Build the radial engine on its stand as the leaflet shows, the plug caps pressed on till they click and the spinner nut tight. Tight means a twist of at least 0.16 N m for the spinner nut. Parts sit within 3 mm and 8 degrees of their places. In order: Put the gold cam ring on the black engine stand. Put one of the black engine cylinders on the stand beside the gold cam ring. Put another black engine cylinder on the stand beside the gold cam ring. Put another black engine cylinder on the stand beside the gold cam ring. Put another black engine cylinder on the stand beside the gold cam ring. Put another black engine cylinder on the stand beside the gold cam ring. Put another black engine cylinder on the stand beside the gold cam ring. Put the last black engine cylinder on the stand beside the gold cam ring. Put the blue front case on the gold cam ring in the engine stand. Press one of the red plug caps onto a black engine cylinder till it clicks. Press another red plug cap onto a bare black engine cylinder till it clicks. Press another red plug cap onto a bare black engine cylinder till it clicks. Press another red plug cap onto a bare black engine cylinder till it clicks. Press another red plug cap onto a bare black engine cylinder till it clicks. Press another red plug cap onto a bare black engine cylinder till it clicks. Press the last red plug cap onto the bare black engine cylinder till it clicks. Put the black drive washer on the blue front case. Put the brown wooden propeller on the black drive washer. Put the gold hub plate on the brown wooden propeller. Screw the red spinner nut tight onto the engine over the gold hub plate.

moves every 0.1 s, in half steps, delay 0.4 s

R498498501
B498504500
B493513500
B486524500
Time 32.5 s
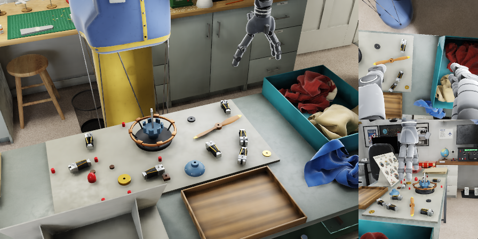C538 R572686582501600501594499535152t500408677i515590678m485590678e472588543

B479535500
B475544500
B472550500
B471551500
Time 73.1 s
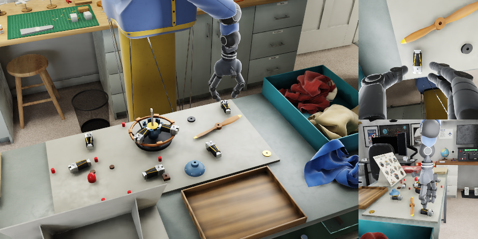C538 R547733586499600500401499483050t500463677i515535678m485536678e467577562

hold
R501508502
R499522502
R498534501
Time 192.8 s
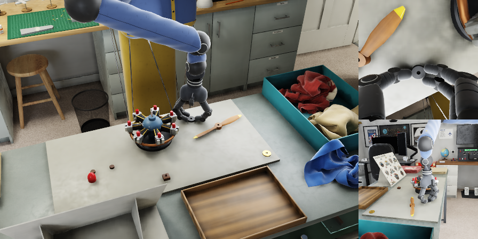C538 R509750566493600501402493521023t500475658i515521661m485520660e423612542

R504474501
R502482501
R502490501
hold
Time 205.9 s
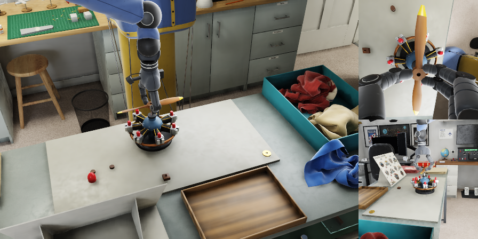C538 R470711536497600508465491593018t500477658i515519661m485518660e374585553

R501508504496502499500
R501508504
R501506502
R501504502
R501504502
R501506502
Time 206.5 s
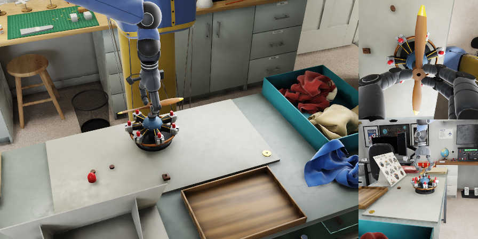C538 R470712536497600507466493594018t500477658i515519661m485518660e374586553

R501506504
R501502504
hold
hold
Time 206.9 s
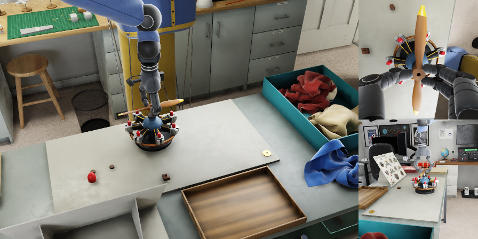C538 R470714536497600506466493594018t500477658i515519661m485518660e374587552

R501510502t500511495i500487493m500489494
R501522502t500513494i500486492m500487493
R501524502t500515494i500484492m500486493
R501518502
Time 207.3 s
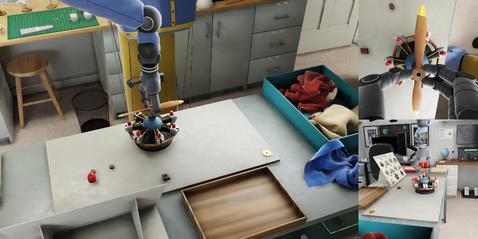C538 R470715536497600506466493594018t500477658i515519661m485517660e374588552

R501508502t500512495i500487493m500489494
Rt500508497i500491495m500492496
R501498504t500503499i500497499m500497499
Rt500499500i500501500m500501500
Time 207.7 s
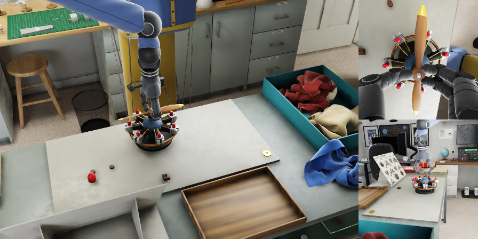C538 R470720536497600507466493594018t500478658i515518661m485517660e375591551

R501496502t500498500i500502500m500502500
Rt500497500i500503500m500504500
Rt500496500i500504500m500504500
R501496504t500492500i500509499m500510499
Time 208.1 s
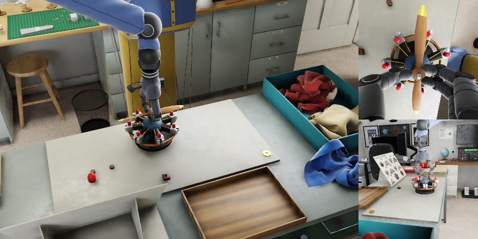C538 R470720536497600506466493594019t500477658i515519661m485518661e375591551

Rt500496500m500508499
Ri500505499
hold
R501494502
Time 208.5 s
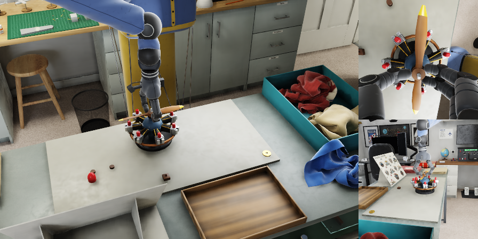C538 R470720536497600506466493594030t500472658i515524661m485523661e375591551

R503478503e503486503
R508460502499502502500
R526436497499506502500
R550428491500512500500t500497500i500503500m500503500
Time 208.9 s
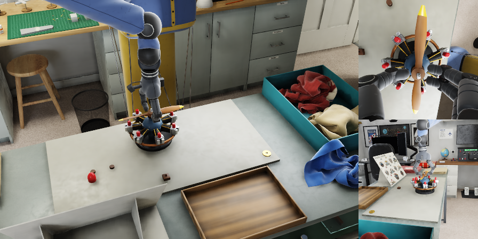C538 R470720536497600506466493594037t500470658i515529660m485529660e375591551

R581450485500520500500
R607484479500526500500i500502500e593500479
R621516475498528499500e613518475
R623532475498528499500e614534475
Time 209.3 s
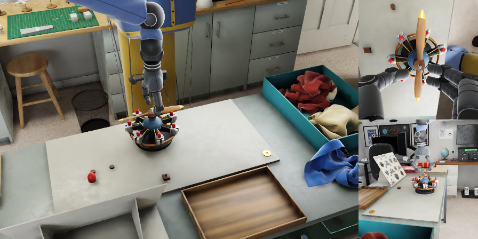C538 R476708535497600506471493595038t500469658i515530660m485529660e378584552

R618538478498528499500e613544479
R617534480496528499500e610544484
R620534478496530499500e610544490
R621536475497530497500e613548495
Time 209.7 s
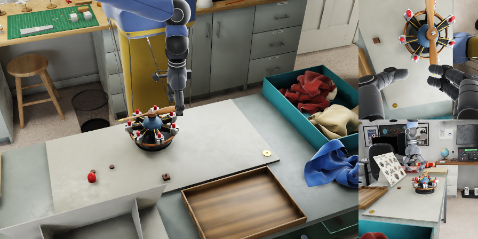C538 R501710530498600507491493599042t500467658i515532660m485532660e402586547

R621542475497528497500e616556500
R620542476496528499500e620558508
R618542476496528499500e618556515
R618538476496528499500e618554524
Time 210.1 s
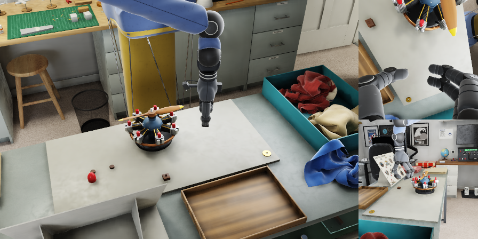C538 R527718524499600507514493599042t500467658i515532660m485532660e428595545

R618538476496528499500e626560532
R613538479496528499500e626562540
R596536482494524498500
R574532487494518498500
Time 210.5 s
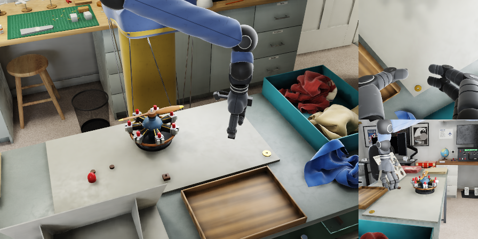C538 R553727518500600506535494594042t500467658i515532660m485532660e455607549

R548524492496512499500
R524520496496508499500
R509512498
R499508502
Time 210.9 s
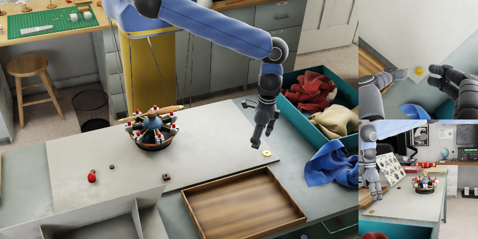C538 R575735514501600505551495586042t500467658i515531660m485532660e479618558

hold
hold
hold
R501510502
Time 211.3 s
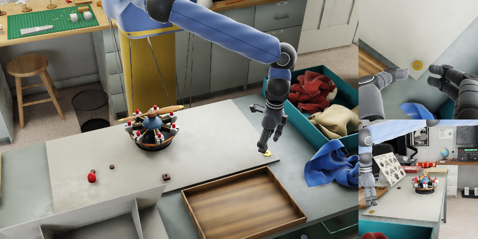C538 R578739513502600504554496584042t500467658i515532660m485532660e483621560

R501526502
R500540500
R500544500
R499536502
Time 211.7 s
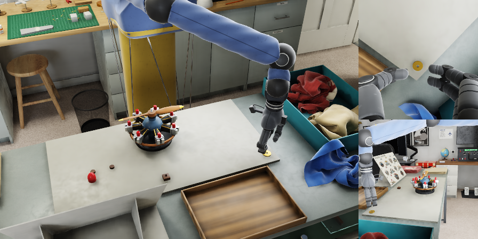C538 R578740513502600504554496584042t500467658i515532660m485532660e483622560

R499520502
R499508504
R500504506
hold
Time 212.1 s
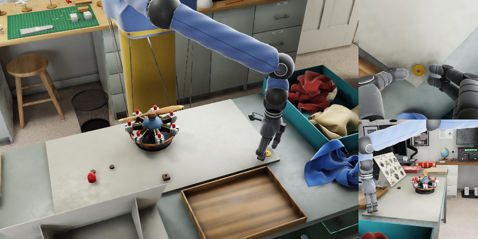C538 R578749513502600504554496584042t500467658i515532660m485532660e485628561

Rt500506500i500496500m500496500
Ri500495500m500495500
Ri500495500m500495500
Rt500503501i500495500m500495500
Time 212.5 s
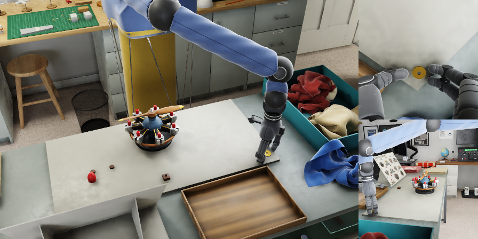C538 R578751513502600503554496584043t500467658i515532660m485532660e485629561

Ri500495500m500495500
Ri500495500m500495500
Rt500503500i500495500m500495500
Rt500503500i500495500m500495500
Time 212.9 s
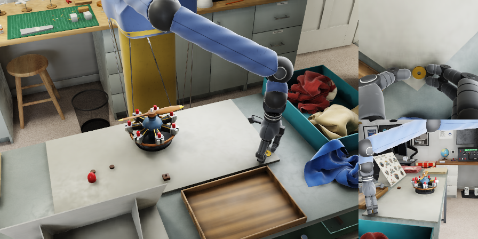C538 R578751513502600503554496584031t500473658i515526660m485526660e485629561

Rt500504500i500495500m500495500
Rt500504500i500495500m500495500
Rt500500499i500499500m500499500
Rt500502498i500498498m500498498
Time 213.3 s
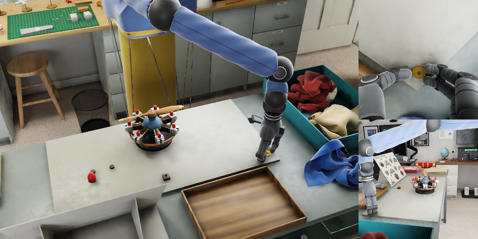C538 R578751513502600503554496584022t500475658i515520660m485520660e485629561

Rt500504498i500497498m500497498
Ri500497498m500497498
Rt500505499i500495498m500496498
hold
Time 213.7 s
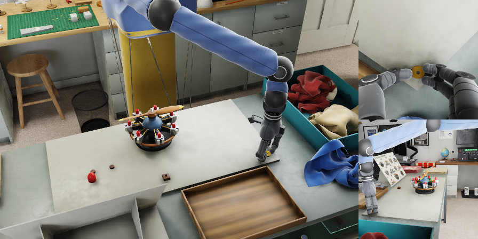C538 R578751513502600503554496584021t500475658i515519661m485519660e485629561

hold
hold
hold
hold
hold
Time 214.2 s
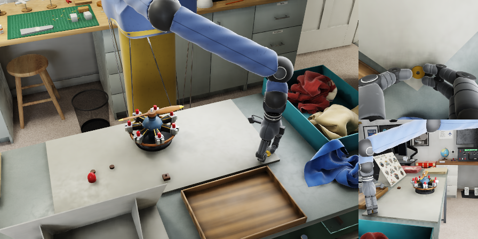C538 R578751513502600503554496584021t500476658i515519660m485519660e485629561

hold
R499494502
R499490502
R499484504
R498478506
R486462507500496500500
R467448508500490500500
R432440513500484500500e426446466
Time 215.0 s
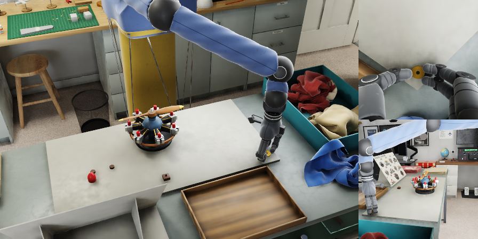C538 R578750513502600504554496584021t500476659i515519660m485519660e485628561

R405442522502478501500e396440455
R387446526502474501500e381440458
R379454527502472501500
R378460529501470502500
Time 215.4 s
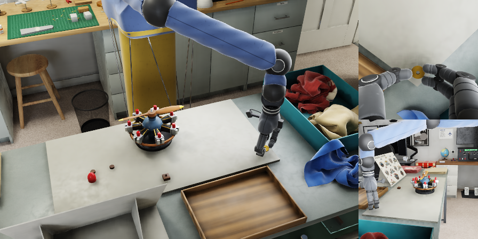C538 R573741514502600503549496587021t500476659i515519660m485519660e473619555

R378458529501470502500
R381458532501470502500
R381458532502470501500e389454495
R380460530503470503500
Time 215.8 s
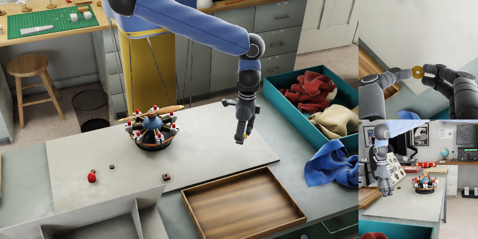C538 R548731519502600503531497595021t500476659i515518660m485519660e445606546

R377464527503472503500
R379468527501472502500
R376466531501470502500e382468516
R380462532501470502500e384464523
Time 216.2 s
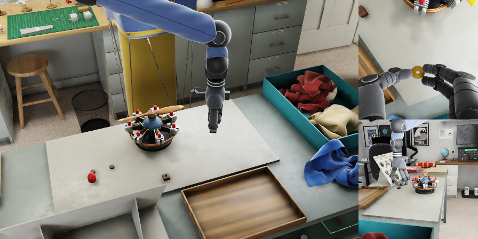C538 R521722525501600502509498600021t500476659i515518660m485519660e418595545

R382460530501472502500e387470527
R396466526501474502500e400480527
R414478520501478502500e415488525
R443492512501486502500t500506497m500496499e446496516
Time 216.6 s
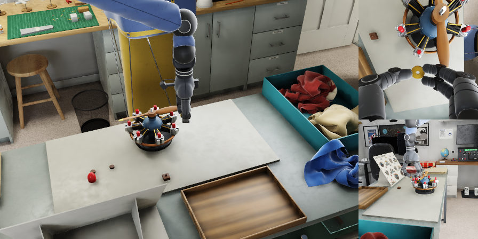C538 R494715531500600502487498599021t500475659i515518660m485518660e392587548

R467502506501492502500
R487504503501496502500
R497504503
hold
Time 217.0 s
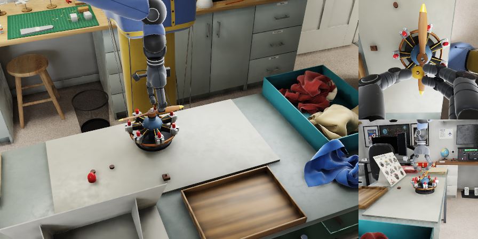C538 R473709536500600502469498595021t500475659i515518660m485518660e373584554

R501498502
hold
hold
R501502504
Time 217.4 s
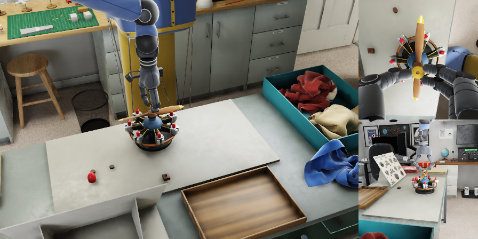C538 R470711536499600502467497594020t500476659i515518660m485518660e372584554

R499508504
R499508502
R501506502
R501504502498500499500
R501504502
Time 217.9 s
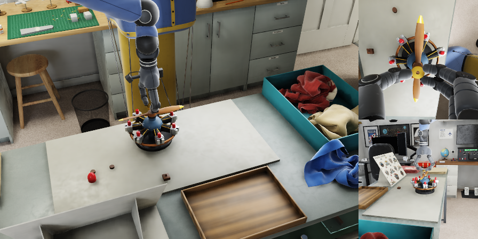C538 R470712536499600502467497594020t500476659i515518660m485518660e372585554

R501506502
R503506503
hold
hold
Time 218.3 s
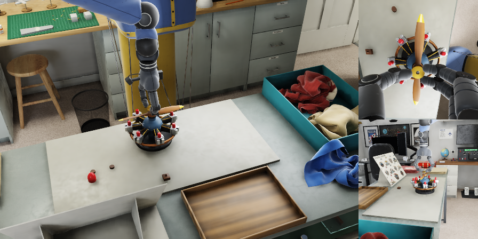C538 R470713536499600502467498594020t500476659i515518660m485518660e372586554

hold
R501504502t500507496i500495498
R501512502t500510495i500493497m500493497
hold
R501500502t500508496i500493497m500494497
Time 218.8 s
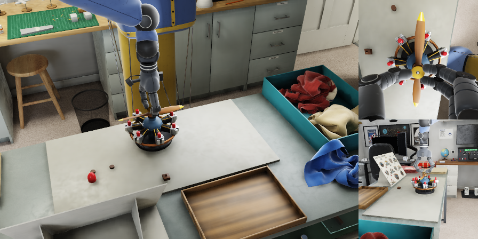C538 R470715536499600502467498594020t500476659i515518660m485518660e372587553

Rt500503499i500497499m500498499
R501496504t500499500i500501500m500501500
R501494502t500497500i500502500m500502500
Rt500496500i500504500m500504500
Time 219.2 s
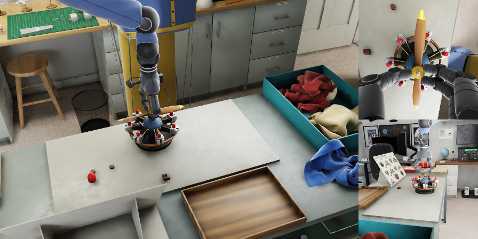C538 R470717536499600502467498594020t500476659i515519661m485519661e373588553

Rt500492500i500510500m500510500
Rt500496500
hold
Ri500502500
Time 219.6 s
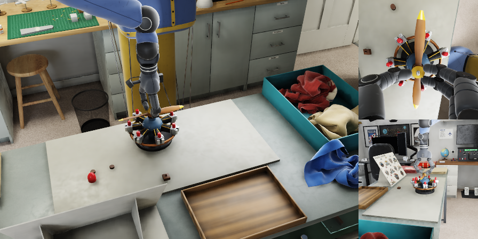C538 R470716536499600502467498594025t500473659i515521661m485520661e372588553

Ri500500499m500500499
R499494502
R496478499500498500500
R490464491500492500500
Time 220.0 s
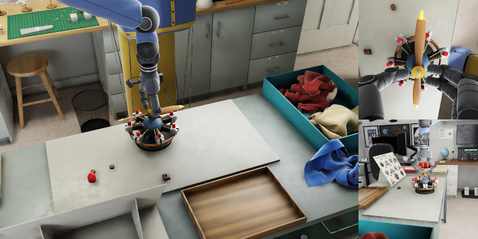C538 R470716536499600502467498594037t500469659i515529661m485529661e372588553

R466466466500480500500e473480516
R439478440500466500500t500497500i500504500m500504500
R425502424500456500500
R418524414499452502500t500497500e462514510
R418534414499452502500
